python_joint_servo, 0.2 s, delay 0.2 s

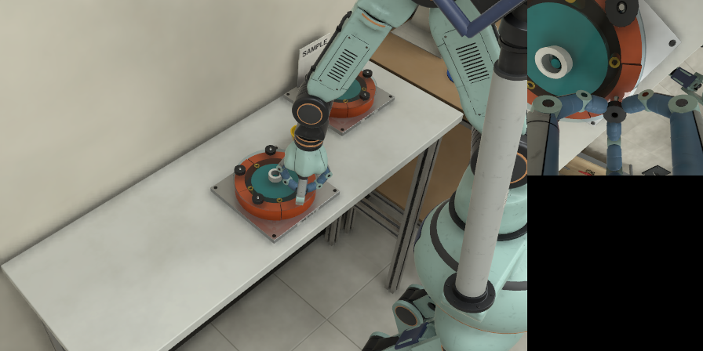R joints -23 18 132 -1 21 -157, 318 151 906, 2 5 -100, -100 0 -2, 20, tips 0 -18 132, 16 8 131, -16 8 132. Torso joints 288. Base. Camera -186 945 1932, 42 -55 -72, -79 -61 1
arm.servo_j([-0.395, 0.316, 2.302, -0.009, 0.374, -2.741])
arm.gripper.move(0.020)
arm.move_thumb(0.000, -0.018, 0.132)
arm.move_index(0.016, 0.008, 0.131)
arm.move_middle(-0.016, 0.008, 0.132)
torso.move(0.288)
base.move(0.000, 0.000, 0.000)

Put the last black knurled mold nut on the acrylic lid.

arm.servo_j([-0.394, 0.330, 2.306, -0.008, 0.357, -2.743])
arm.gripper.move(0.006)
arm.move_thumb(0.000, -0.015, 0.130)
arm.move_index(0.012, 0.005, 0.129)
arm.move_middle(-0.011, 0.004, 0.129)
